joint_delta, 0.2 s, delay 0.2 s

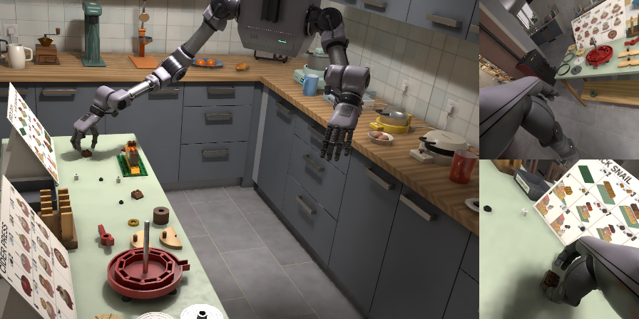R joints 9 33 62 27 -39 10, 479 -583 881, 0 0 -100, 93 -36 0, 44, tips 15 18 124, 23 77 125, 5 76 125, -11 40 66, -27 38 59. L joints 31 27 97 27 -90 3, 593 425 1179, 0 0 -100, -100 0 0, 96, tips 15 12 123, 26 -105 124, 5 -106 125, -16 -106 122, -40 -102 103. Torso joints 794. Base. Camera 2008 699 1730, -85 -34 -40, -41 91 10

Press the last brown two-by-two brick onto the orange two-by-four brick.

R526482438502535467499t500500500i500499500m500499500r500500501l500500501 L500500500501500500500 B500500500
